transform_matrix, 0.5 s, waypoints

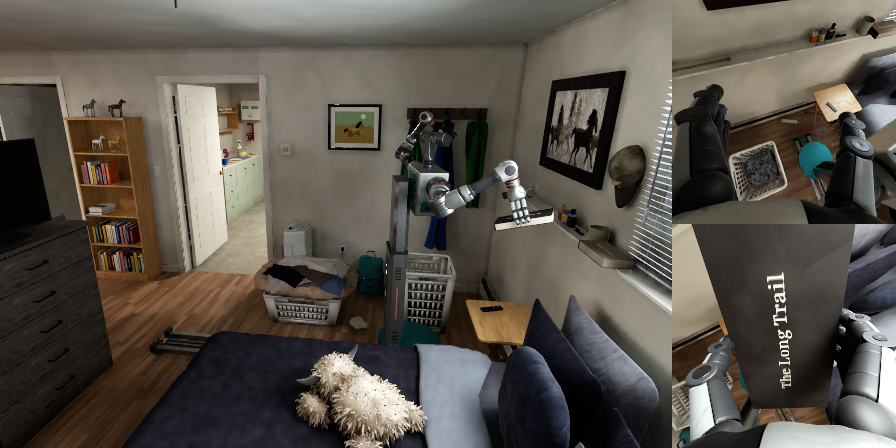R 345 -702 1349, 37 -17 -91, -48 -88 -4, 113, tips 0 -67 146, 23 64 147, 0 64 147, -23 64 147. L 280 390 1612, 70 -42 -58, -52 -86 -1, 126, tips 0 76 145, 23 -74 147, 0 -74 147, -23 -74 147. Base. Camera -508 -2439 1843, -1 96 -30, 100 1 0
right matrix: 0.793 -0.482 0.374 0.345 -0.454 -0.875 -0.166 -0.702 0.407 -0.038 -0.913 1.349; gripper: 0.113; thumb: 0.000 -0.067 0.146; index: 0.023 0.064 0.147; middle: 0.000 0.064 0.147; ring: -0.023 0.064 0.147
left matrix: 0.496 -0.517 0.698 0.280 -0.304 -0.856 -0.418 0.390 0.814 -0.005 -0.582 1.612; gripper: 0.126; thumb: 0.000 0.076 0.145; index: 0.023 -0.074 0.147; middle: 0.000 -0.074 0.147; ring: -0.023 -0.074 0.147
base: 0.000 0.000 0.000

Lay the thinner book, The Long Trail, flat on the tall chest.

right matrix: 0.792 -0.482 0.375 0.343 -0.454 -0.876 -0.166 -0.701 0.408 -0.038 -0.912 1.351; gripper: 0.098; thumb: 0.000 -0.028 0.147; index: 0.023 0.043 0.149; middle: 0.000 0.044 0.149; ring: -0.023 0.045 0.149
left matrix: 0.494 -0.517 0.699 0.278 -0.303 -0.856 -0.418 0.391 0.815 -0.005 -0.580 1.612
base: -0.135 0.019 -0.100
